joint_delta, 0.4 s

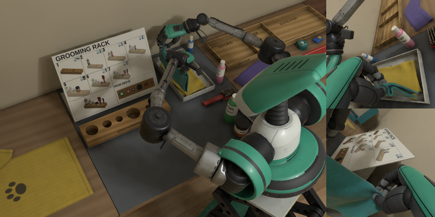R joints 93 42 -72 61 119 -48 -60, 731 -181 150, 36 26 -90, 44 80 41, 1, tips 19 41 123, 21 59 125, 3 55 124, -12 52 122, -27 54 109. L joints 114 18 -96 84 103 -46 -18, 555 -122 153, 19 -6 -98, -17 98 -9, 1, tips 12 -41 123, 21 -57 126, 4 -57 126, -12 -51 121, -28 -53 110. Torso joints 174. Base. Camera -115 798 1272, 41 -48 -77, -74 -67 3

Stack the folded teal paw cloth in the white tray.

R478507495502487508488499t498510496i500491497m500498499r500500500l500500500 L480481477494482533502499t504487495i499510496m501505497l500500500
